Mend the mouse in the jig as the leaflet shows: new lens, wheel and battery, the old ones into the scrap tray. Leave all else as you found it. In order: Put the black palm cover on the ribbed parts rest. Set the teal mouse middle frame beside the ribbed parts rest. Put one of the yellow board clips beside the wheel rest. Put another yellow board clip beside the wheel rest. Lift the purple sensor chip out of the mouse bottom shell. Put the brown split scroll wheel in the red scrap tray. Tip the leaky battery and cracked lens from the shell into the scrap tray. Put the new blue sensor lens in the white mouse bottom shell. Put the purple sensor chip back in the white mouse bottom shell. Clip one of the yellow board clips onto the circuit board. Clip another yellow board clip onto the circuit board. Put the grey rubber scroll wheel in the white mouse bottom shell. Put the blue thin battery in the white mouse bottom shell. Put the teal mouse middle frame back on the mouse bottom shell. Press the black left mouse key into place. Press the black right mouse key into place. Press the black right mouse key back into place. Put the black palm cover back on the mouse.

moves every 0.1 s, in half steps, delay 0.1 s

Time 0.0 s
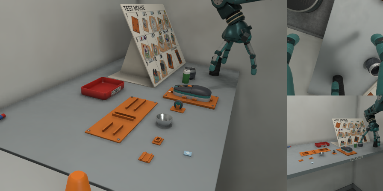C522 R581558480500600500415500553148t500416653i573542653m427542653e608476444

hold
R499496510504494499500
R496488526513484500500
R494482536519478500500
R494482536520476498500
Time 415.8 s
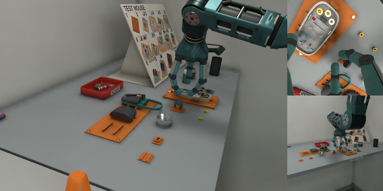C522 R534566430500600500478500402066t500413651i514508653m482510654e589510381

R497506495
R497508495
R499508496
R499508496
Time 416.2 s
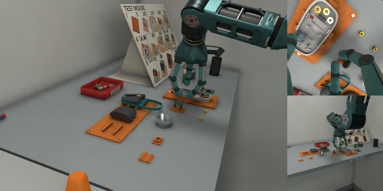C522 R534567430500600500478500402063t500413651i514508653m486508653e589510381

R499508497
R499508497
R500508500
R501508498
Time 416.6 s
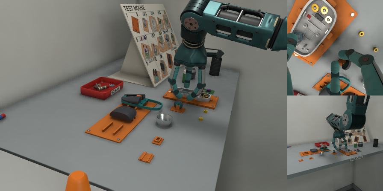C522 R534569429499600500478500402063t500413651i514508653m486508653e589510381

R501506498
R501506498
R500506500
R500504500
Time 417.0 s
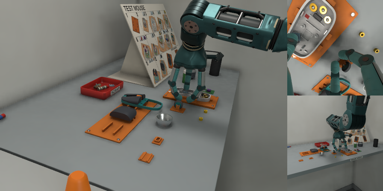C522 R534571429500600500478500402063t500413651i514508653m486508653e589510380

R499504502
hold
hold
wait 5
R500502500
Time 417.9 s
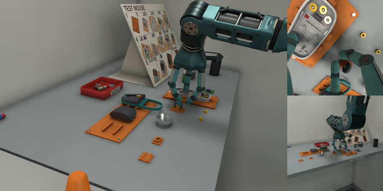C522 R534571429499600500478500402063t500413651i514508653m486508653e589510381

hold
R500502500
R500502500
Rt500499500
Rt500498500
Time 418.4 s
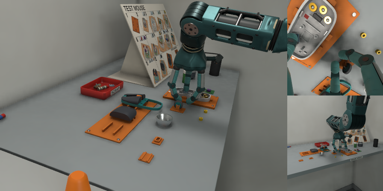C522 R534572429499600500478500402063t500413651i514508653m486508653e589510381

hold
Rt500497500
Rt500497499
Rt500496498
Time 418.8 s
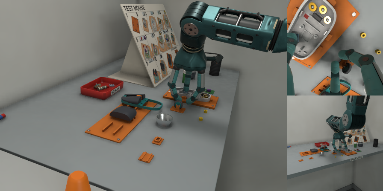C522 R534572429500600500478500402064t500412652i514508653m486508653e589510381

Rt500498498
Rt500498498
Rt500498498
Rt500498498
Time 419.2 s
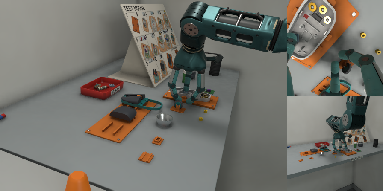C522 R534572429500600500478500402064t500412651i514508653m486508653e589510381

Rt500498498
R497500501500504500500
R496500501500508500500t500498500
R496500501500510500500t500503503
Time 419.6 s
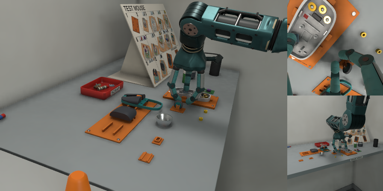C522 R533572429499600500477500403064t500412650i514508653m486508653e588510381

R494500500500510500500t500506504
R493500502500510500500t500506504
R493500502498510499500t500503502
R494502500498510499500t500499500
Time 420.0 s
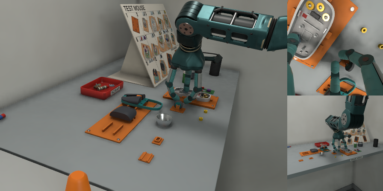C522 R532572429500600501469500405062t500415653i514508653m486508653e586509382

R494502500498510499500t500496497
R496502501497510501500t500498498
R495502503497510501500t500498498
R495502503500510500500t500498498
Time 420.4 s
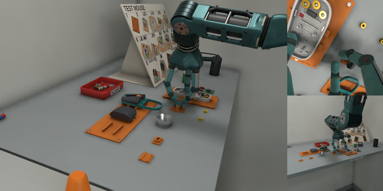C522 R531572430500600500462500407064t500412651i514508653m486508653e583509383

R495500503500508500500t500498498
R495500503500510500500
R495500503500510500500
R495500503t500502502
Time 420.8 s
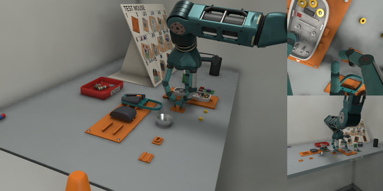C522 R530572430500600500455500411064t500411650i514508653m486508653e581508384

Rt500506504
hold
Rt500506504
R501500498t500502502
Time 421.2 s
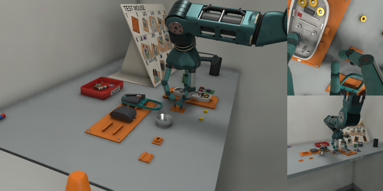C522 R529572431500600500454500411062t500414652i514508653m486508653e580507385

Rt500499500
Rt500496498
Rt500498498
Rt500498498
Rt500498498
